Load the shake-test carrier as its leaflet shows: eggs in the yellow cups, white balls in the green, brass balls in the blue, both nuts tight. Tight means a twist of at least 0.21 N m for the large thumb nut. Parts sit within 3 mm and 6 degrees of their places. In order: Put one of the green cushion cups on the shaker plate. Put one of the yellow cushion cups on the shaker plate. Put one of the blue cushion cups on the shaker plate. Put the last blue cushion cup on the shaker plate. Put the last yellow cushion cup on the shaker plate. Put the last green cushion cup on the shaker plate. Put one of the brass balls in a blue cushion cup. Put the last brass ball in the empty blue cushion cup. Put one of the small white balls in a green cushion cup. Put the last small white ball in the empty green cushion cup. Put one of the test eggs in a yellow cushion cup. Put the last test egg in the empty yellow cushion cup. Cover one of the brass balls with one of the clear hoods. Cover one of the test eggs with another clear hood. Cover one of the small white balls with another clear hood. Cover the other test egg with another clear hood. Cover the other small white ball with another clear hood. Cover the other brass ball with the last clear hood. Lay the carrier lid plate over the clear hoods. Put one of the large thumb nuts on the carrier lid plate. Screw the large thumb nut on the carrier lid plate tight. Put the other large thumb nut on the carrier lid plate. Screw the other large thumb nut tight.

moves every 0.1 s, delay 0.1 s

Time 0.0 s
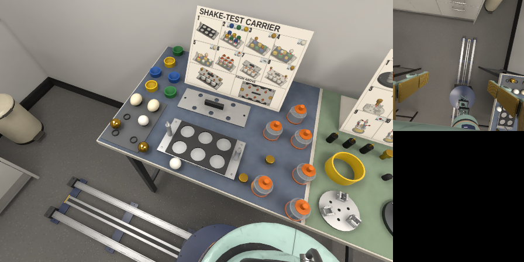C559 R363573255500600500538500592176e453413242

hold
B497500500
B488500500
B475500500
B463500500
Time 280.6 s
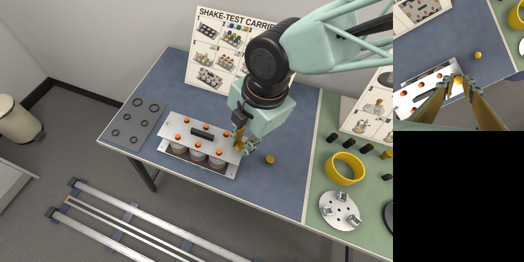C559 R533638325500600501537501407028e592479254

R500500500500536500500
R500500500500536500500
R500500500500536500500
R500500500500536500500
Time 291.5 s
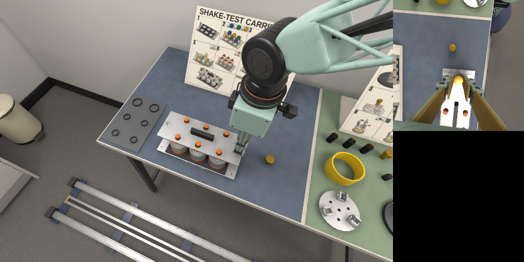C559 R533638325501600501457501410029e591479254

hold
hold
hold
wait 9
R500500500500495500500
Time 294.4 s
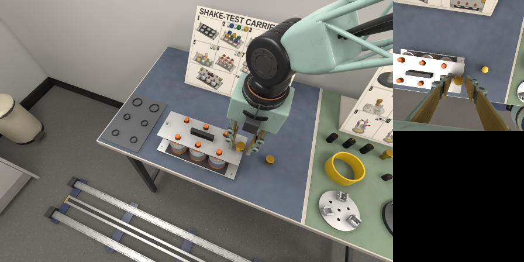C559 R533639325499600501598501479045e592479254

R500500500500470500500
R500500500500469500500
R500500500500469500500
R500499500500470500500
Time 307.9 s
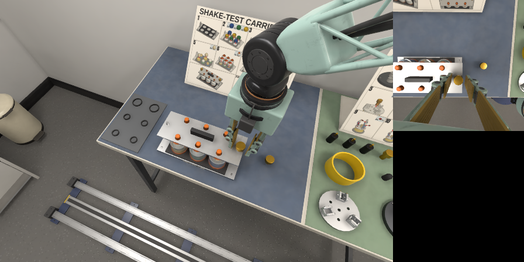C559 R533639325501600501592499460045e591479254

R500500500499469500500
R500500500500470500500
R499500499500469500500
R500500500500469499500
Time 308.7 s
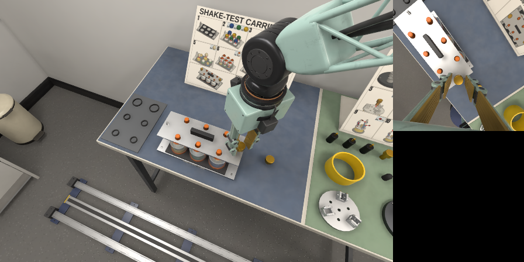C559 R533639325501600501583499555045e591479254

R499500500500469500500
R500500500500470500500
R500500500500469499500
R500500500500473499500
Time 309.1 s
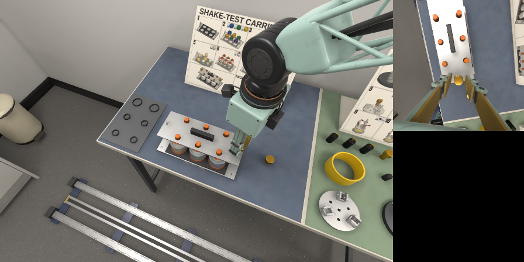C559 R533639325501600501555498584045e591479254

R500500500500485500500
hold
R500500500500500500500
R500500500
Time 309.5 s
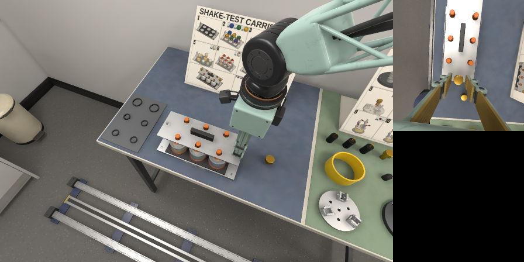C559 R533639325501600501543498590045e591479254

hold
hold
hold
R500500500500500500460
R500500500500500500460
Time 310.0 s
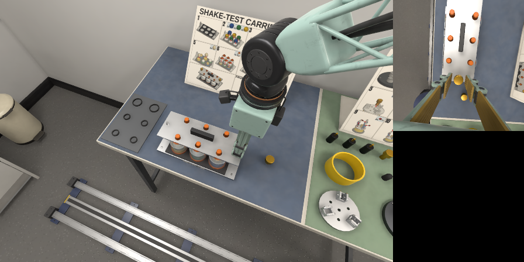C559 R533639325502600501543498590045e591479254

R500500500500500500460
R500500500500500500466
hold
hold
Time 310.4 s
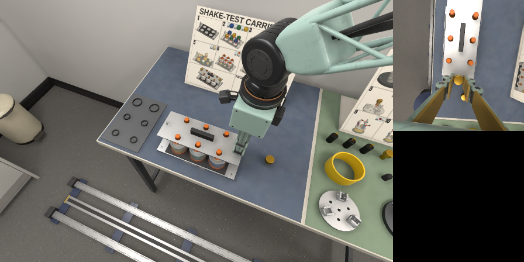C559 R533639325502600501543498590028e591479254

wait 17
R500500500500502500500
R500500500500508500500
R500500500500513500500
R500500500500515500500
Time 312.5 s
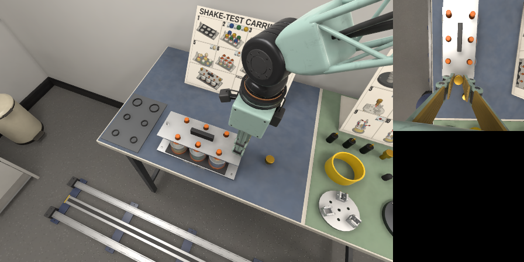C559 R533639325502600501552498585028e591479254

R500500500500515500500
R500500500500516500500
R500500500500516500500
R500500500500515500500
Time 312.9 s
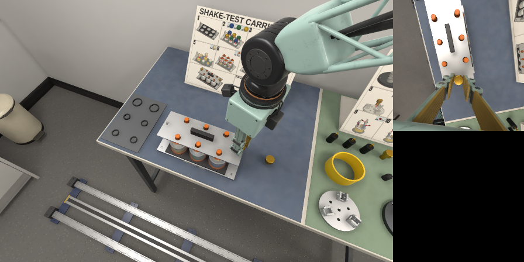C559 R533639325502600501573498569028e591479254

R500500500500515500500
R500500500501515501500
R500500500501515501500
R500500500500516500500
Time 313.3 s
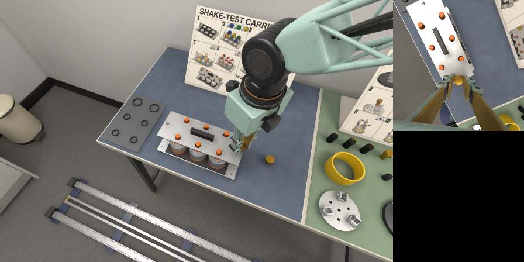C559 R533639325501600502585498553028e591479254

R500500500499516500500
R500500500500515500500
R500500500501515500500
R500500500500515500500
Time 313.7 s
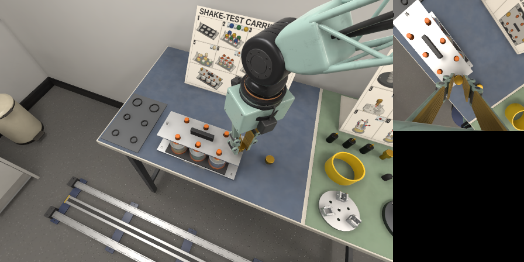C559 R533639325502600501595498532028e591479254

R500500500500515500500
R500500500500516500500
R500500500500514500500
R500500500500507500500
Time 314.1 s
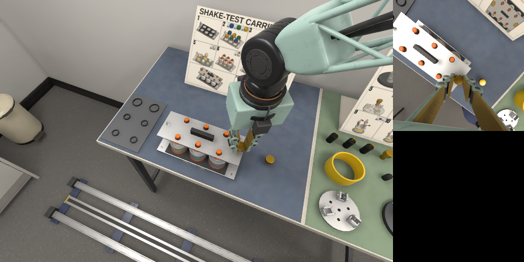C559 R533639325502600500600498508028e591479254

hold
hold
R500500500500504500500
R500500500501517500500
R500500500501529501500
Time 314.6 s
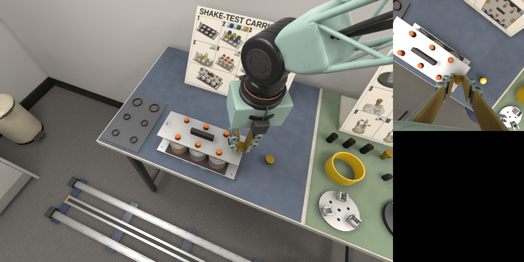C559 R533639325502600500600498503028e591479254

R500500500500534501500
R500500500500534501500
R500500500500534501500
R500500500501532500500
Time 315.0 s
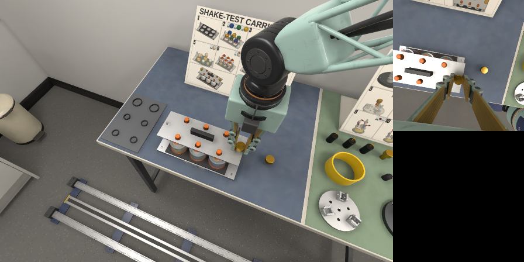C559 R533639325502600500589499455028e591479254

R500500500500497500500
hold
hold
hold
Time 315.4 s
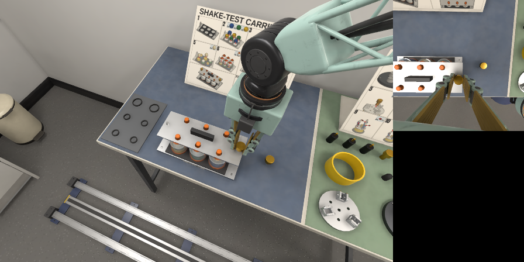C559 R533639324502600500587499451028e591479254

hold
R500500500500500500516
hold
hold
hold
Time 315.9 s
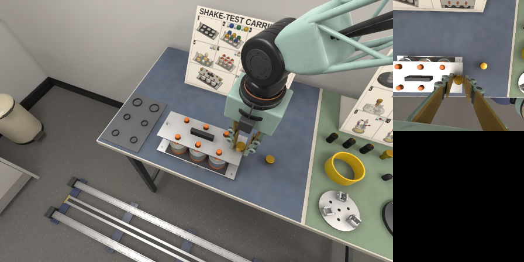C559 R533639324502600500587499451045e591479254

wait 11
R500500500500499500500
hold
R500500500500499500500
hold
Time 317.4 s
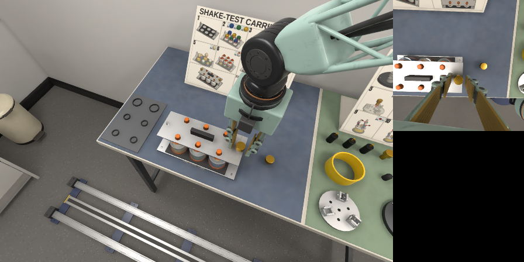C559 R533639325502600500588499453045e591479254

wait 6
R500500501500500500460
R500500501500500500460
R500500500500500500460
R500500499500500500463
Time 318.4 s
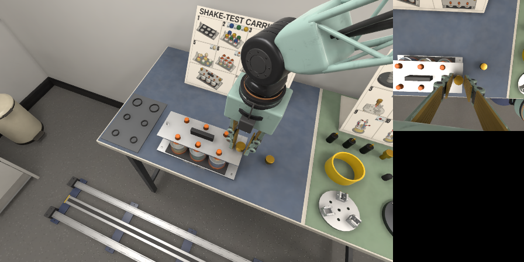C559 R533639325502600500588499453029e591479254

R500500500
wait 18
R500500500500501500500
R500500500500505500500
R500500500500510500500
R500500500500499500500
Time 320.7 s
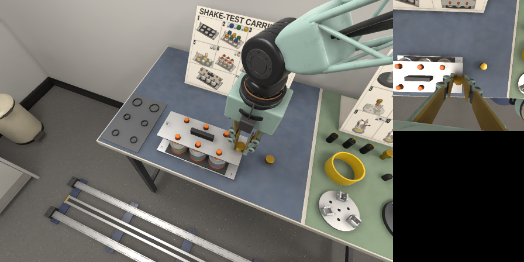C559 R533639325502600500585499447029e591479254

hold
hold
hold
hold
R500500500500499500516
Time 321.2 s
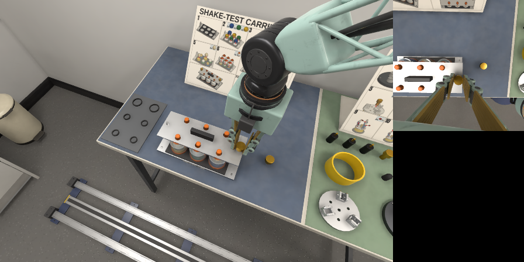C559 R533639325502600500587499451028e591479254

hold
hold
hold
hold
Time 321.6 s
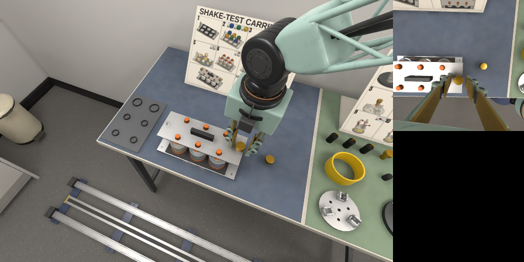C559 R533639325502600500588499452045e591479254

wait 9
R500496500
R500491500
R501485500500497500500
R502482499500494500500
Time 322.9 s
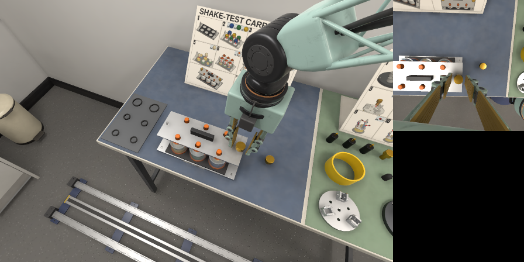C559 R533635325501600501588499453045e592478253

R505481499500491500500
R508482500500489500500
R513487500499487500500
R517491499499486500500
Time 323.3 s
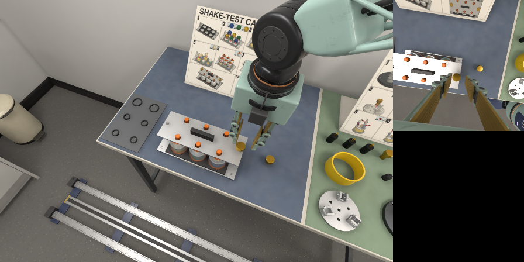C559 R536628324501600501595499468045e597474250

R519496499500484499500
R520499499500483499500
R520500498499483499500
R520499499499483500500
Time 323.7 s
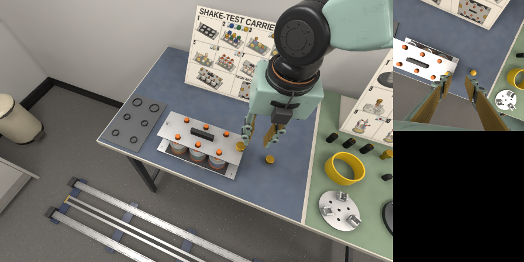C559 R546627324501600501600499496045e602471248

R520500499500482500500
R521501499500481499500
R520500499500481499500
R519500499500482499500
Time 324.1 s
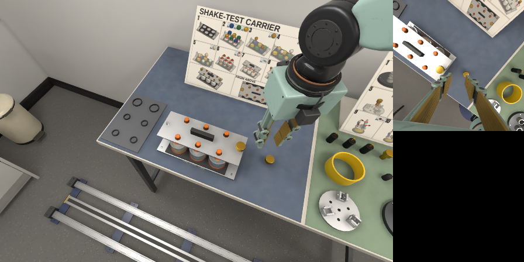C559 R554627323500600501598500520045e607469247

R519503499500482499500
R517509499499481499500
R513514499499482499500
R509517500500483500500
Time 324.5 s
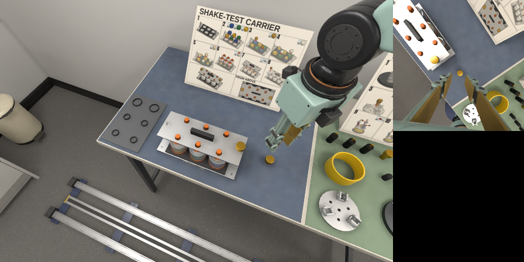C559 R561631323500600500587500549045e609468248

R505519500500483500500
R502520500500484499500
R499520500500485499500
R499520500500486500500
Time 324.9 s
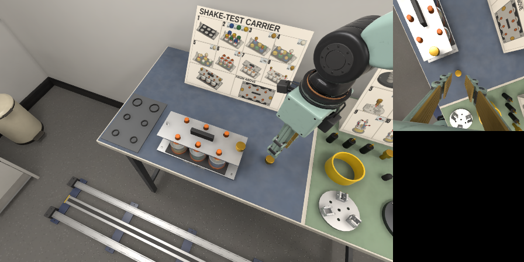C559 R562639323501600500574500567045e607471252

R500520500500488500500
R500519499500489500500
R500518500501492501500
R500517500501495501500
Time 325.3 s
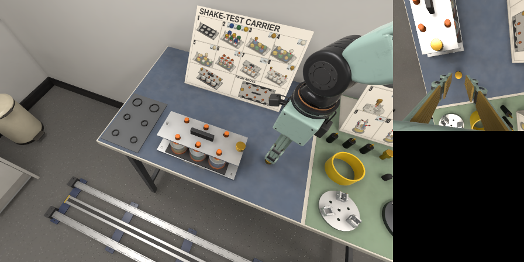C559 R562647323500600500563500578045e604475257

R500512500
R500508500500499500500
R500504500
R500502500
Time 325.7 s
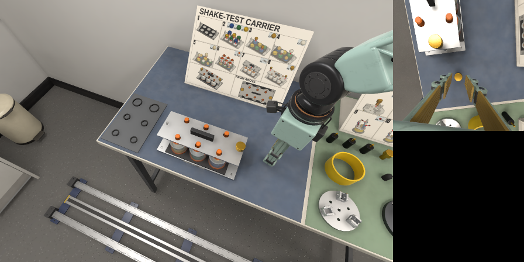C559 R562651323500600500561500580045e603477259

hold
hold
hold
R500503500
R500507500500500500503
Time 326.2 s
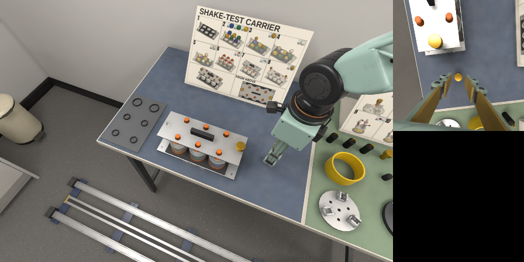C559 R562652323500600500561500579045e603477259

R500510500500500500503
R500510499500500500495
R500511499
R500511500
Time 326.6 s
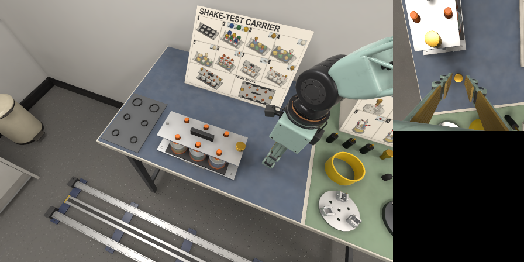C559 R562656323500600500561500579040e601479261

R500510501
R500508500
hold
R500501500
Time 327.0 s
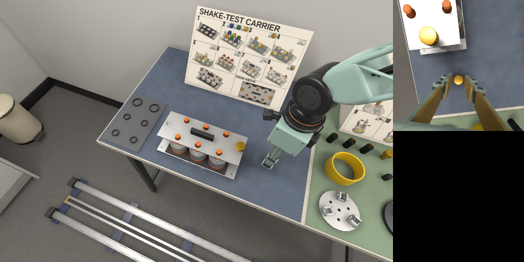C559 R562660323500600500561500579040e600481263

hold
R500500500500500500461
hold
hold
hold
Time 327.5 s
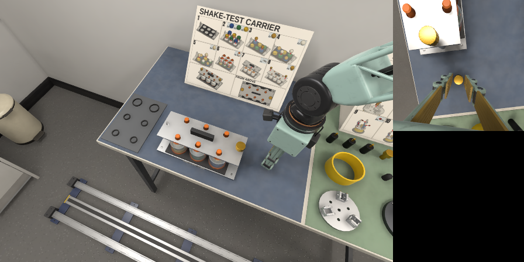C559 R562660323500600500561500579029e600481263

hold
hold
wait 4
R500494500
R500487500
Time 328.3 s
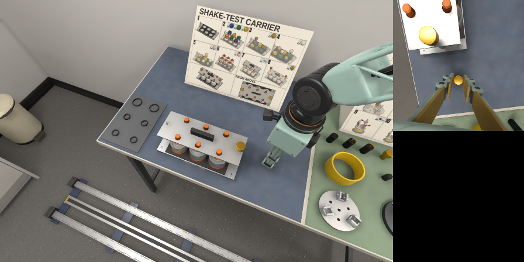C559 R562659323500600500561500579028e601480263

R501479500500498500500
R500475500500495500500
R500472499500492500500
R500472499500491499500
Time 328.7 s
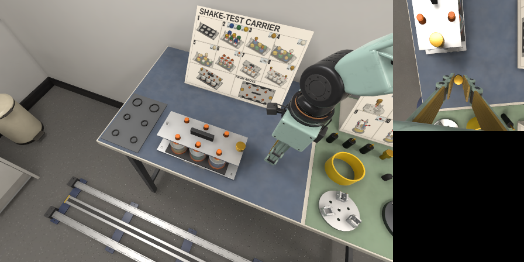C559 R562649323500600501555500583028e604475257

R500473500499489499500
R500472500499488499500
R498473501499487500500
R495473502500487500500
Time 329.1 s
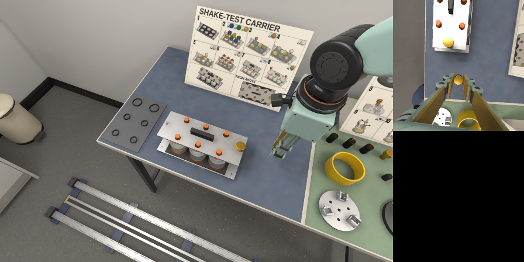C559 R562637323500600500540500592028e608470251

R489477503500486500500
R483480504500485500500
R478486506499484500500
R475492508499484500500
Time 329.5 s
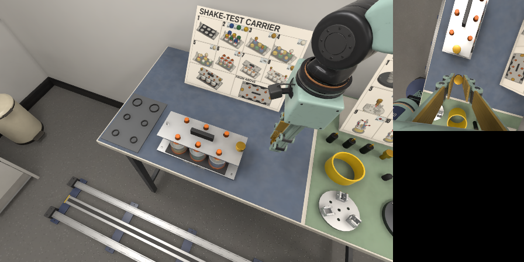C559 R554628325500600500515500599028e607470248

R474497508500483500500
R473499508501483501500
R473500508501483501500
R474500508500482501500
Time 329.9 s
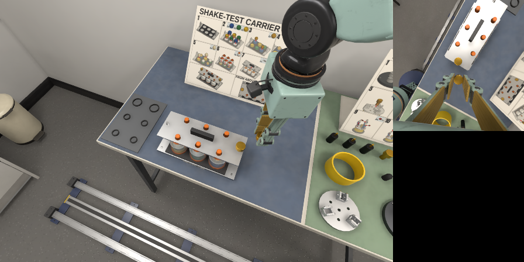C559 R544627328501600500492500600028e600473251

R473500508500481501500
R473500508500481501500
R473500507501482501500
R473501507501482501500
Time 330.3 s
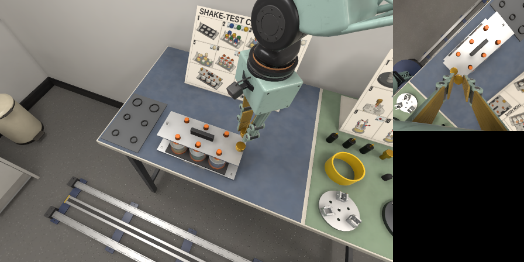C559 R532627332501600500465501594028e594478255

R473500507501481501500
R473500508500481502500
R473501508500481502500
R474500508500481501500
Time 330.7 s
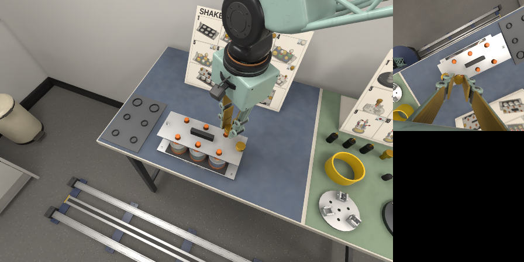C559 R519627335500600500437501577028e587483258

R474500507501482501500
R474500507501482501500
R473500507501482501500
R473501508500482501500
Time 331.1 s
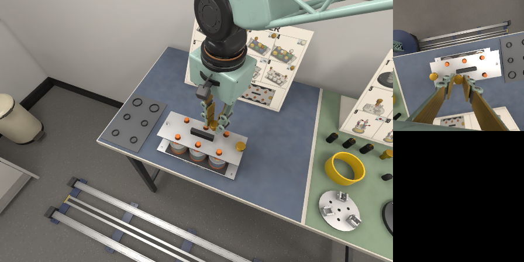C559 R508627338501600500418501557028e580489260

R473500508500483501500
R473500508501483501500
R473499507501484501500
R473500507501485501500
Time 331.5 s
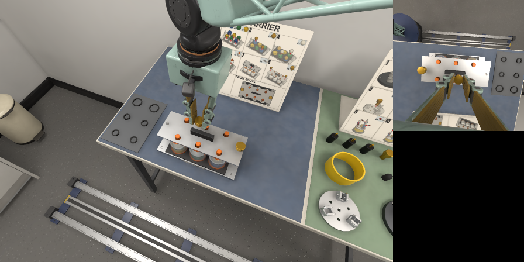C559 R498627341501600500407501538028e573496264

R473500508500485501500
R474501509500485501500
R474501509501486502500
R473501508501488502500
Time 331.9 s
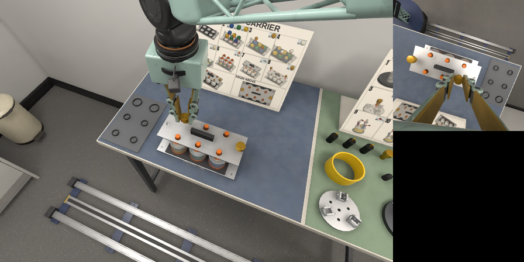C559 R487627345501600500401501516028e566504267

R473502507501489501500
R474506507500489501500
R479511506500490501500
R485513505501493501500
